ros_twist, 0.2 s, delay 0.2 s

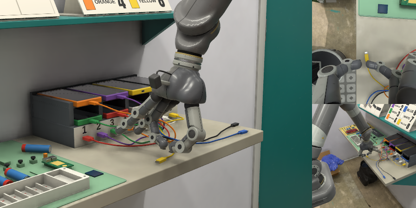R 510 336 29, 6 26 -96, 100 2 7, 10, tips 0 -18 158, 30 122 159, 0 15 160, -30 125 157. Camera -204 1061 352, 70 -68 -22, -70 -72 -1

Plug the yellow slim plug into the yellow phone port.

twist: {linear: {x: 0.006, y: -0.002, z: -0.005}, angular: {x: -0.02, y: -0.01, z: 0.10}}
gripper: {position: 0.010}
thumb: {thumb_x: 0.000, thumb_y: 0.000, thumb_z: 0.000}
index: {index_x: 0.000, index_y: 0.000, index_z: 0.000}
middle: {middle_x: 0.000, middle_y: 0.000, middle_z: 0.000}
ring: {ring_x: 0.000, ring_y: 0.000, ring_z: 0.000}
